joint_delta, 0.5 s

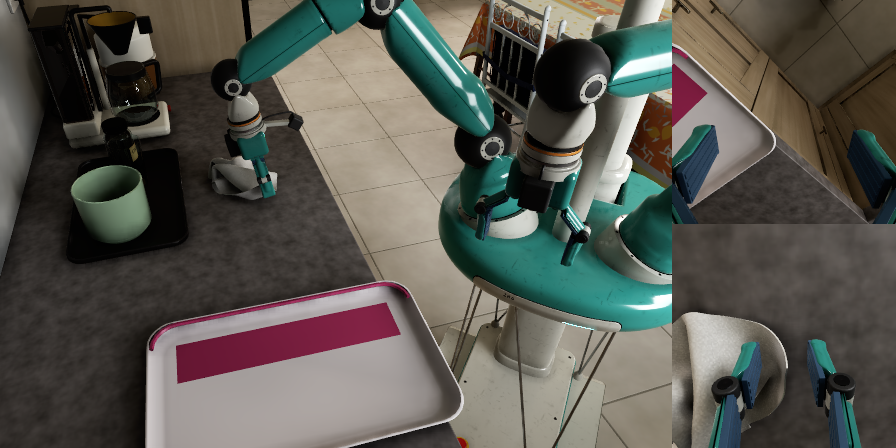R joints 53 16 89 -14 69 -2, 279 -572 41, -12 13 -99, 72 69 0, 37. L joints -42 35 72 -15 86 44, 436 -48 202, 0 0 -100, 0 100 0, 96. Torso joints 521. Camera 1006 -13 659, -69 -37 -63, -47 88 -1

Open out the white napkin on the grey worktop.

R500500500500500500463
